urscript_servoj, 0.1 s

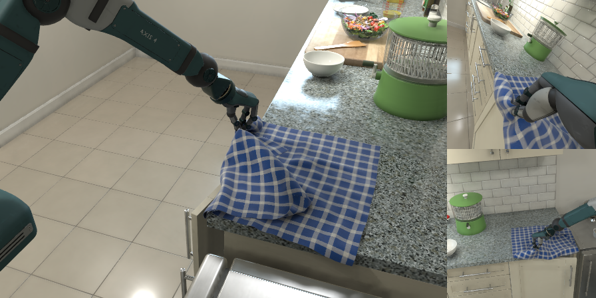R joints 37 35 94 9 15, 601 -372 977, 17 7 -98, 66 -75 6, 0, tips 15 37 125, 22 49 125, 4 48 126. Torso joints 631. Camera -310 -640 1523, 79 27 -55, 33 -94 1
servoj([0.6380, 0.6146, 1.6475, 0.1545, 0.2664])
rq_move(255)
set_thumb([0.015, 0.037, 0.125])
set_index([0.022, 0.049, 0.125])
set_middle([0.004, 0.048, 0.126])
set_torso([0.631])

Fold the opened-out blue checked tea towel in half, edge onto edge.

servoj([0.6394, 0.6074, 1.6669, 0.1423, 0.2655])
set_thumb([0.021, 0.079, 0.101])
set_index([0.017, 0.021, 0.108])
set_middle([0.005, 0.032, 0.116])
